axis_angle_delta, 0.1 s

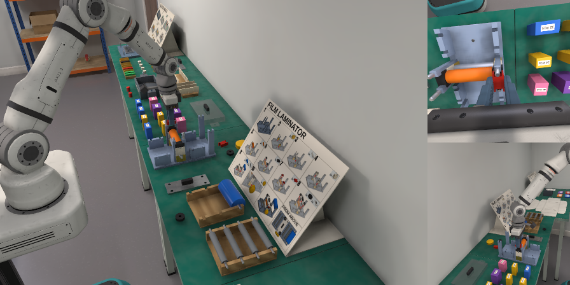R 548 265 122, 0 0 -100, 11 99 0, 18. Base. Camera 205 -889 789, 35 76 -55, 90 -43 -3

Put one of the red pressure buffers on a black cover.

position: 0.0 0.0 -0.7; gripper: 1.0
